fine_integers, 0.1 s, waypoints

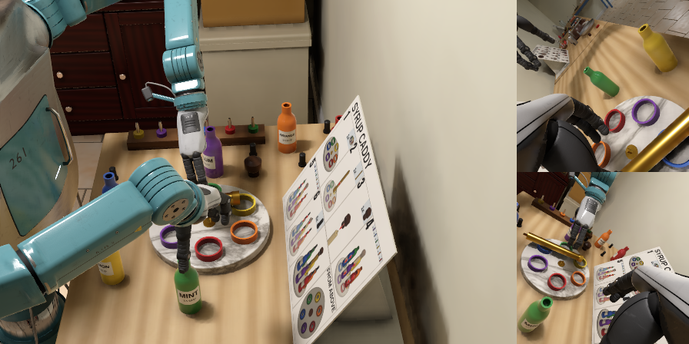R 496 -133 232, 0 0 -100, 21 98 0, 96, tips 15 -12 123, 21 106 124, 4 106 125. L 396 144 123, 10 4 -99, -34 94 0, 51, tips 15 -14 124, 21 -80 125, 4 -80 125. Base. Camera 790 -874 1026, -20 74 -64, 97 23 -4
49566,-13299,23179,-3273,-31224,-42,9600,1503,-1193,12310,2120,10563,12425,406,10616,12531,39581,14401,12321,-5225,29931,284,5115,1495,-1402,12405,2138,-8017,12536,395,-8015,12542,0,0,0

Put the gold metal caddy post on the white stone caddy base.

49504,-13245,23273,-3346,-31211,12,9600,1501,-1190,12311,2123,10560,12426,403,10614,12531,38427,14241,10754,-4710,28569,557,5135,1514,-1414,12404,2132,-7863,12538,397,-8039,12542,25,6,-1
